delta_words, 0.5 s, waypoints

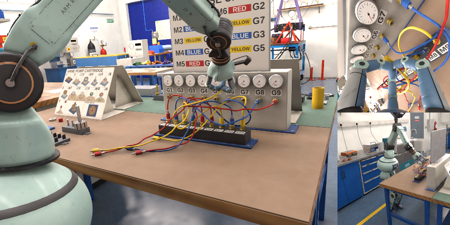R 180 188 989, 11 77 62, -40 61 -68, 3, tips 0 -10 130, 9 1 134, -10 1 134. Base. Camera 1179, -2 25 97, 100 9 0

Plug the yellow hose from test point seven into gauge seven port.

R right 61 down 50 away 16 tipaway 1 cw 10 tipleft 1 close 3t500502499i486496491m513497491 B500500500
